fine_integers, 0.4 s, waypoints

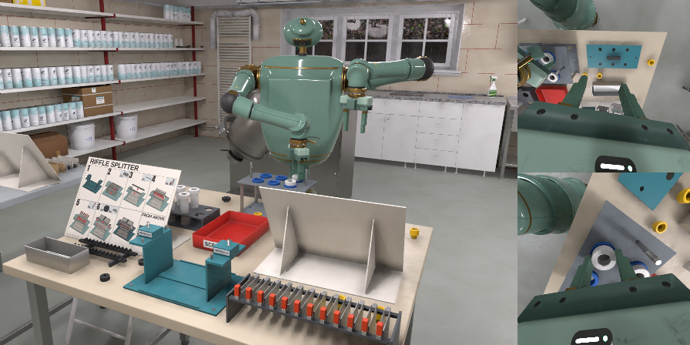R 337 39 165, 1 0 -100, 85 53 1, 41. L 381 252 375, 0 0 -100, 42 91 0, 58. Base. Camera 2051 271 663, -94 -22 -27, -23 97 1
33734,3865,16478,15200,27454,82,4078,38133,25189,37482,-6781,-30636,13,5768,0,0,0

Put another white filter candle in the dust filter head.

33717,3805,16433,15207,27453,-15,5478,38091,25156,37525,-6781,-30642,6,5768,-1,1,0
